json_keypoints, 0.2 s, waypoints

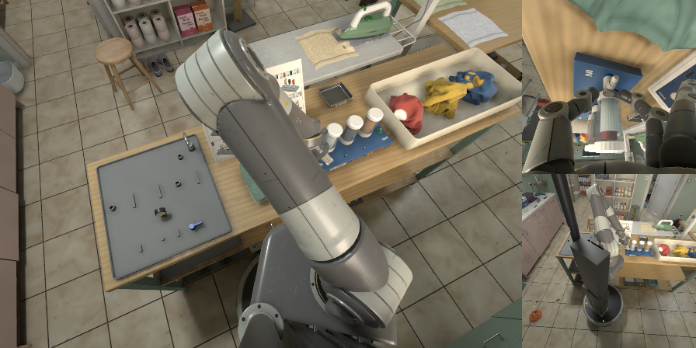R 527 59 80, 39 -27 -88, 62 78 4, 34, tips 0 -29 176, 30 120 161, 0 28 178, -30 123 158. Base. Head 12 64. Camera 1 171 890, 43 9 -90, 21 -98 0
{"arm": {"points": [480.6, 91.5, 185.9, 510.5, 38.2, 79.3, 543.9, 80.1, 81.2], "thumb": [0.0, -29.3, 175.8], "index": [30.3, 120.2, 161.0], "middle": [0.0, 27.6, 177.8], "ring": [-30.3, 123.1, 158.2]}, "base": [0.0, 0.0, 0.000], "head": [0.208, 1.118]}

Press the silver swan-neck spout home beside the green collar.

{"arm": {"points": [479.8, 103.5, 234.2, 512.6, 53.7, 127.6, 540.3, 88.6, 129.2], "thumb": [0.0, -26.0, 175.2], "index": [30.3, 124.3, 157.6], "middle": [0.0, 22.9, 177.0], "ring": [-30.3, 124.4, 156.8]}, "base": [0.3, 0.0, 0.001]}
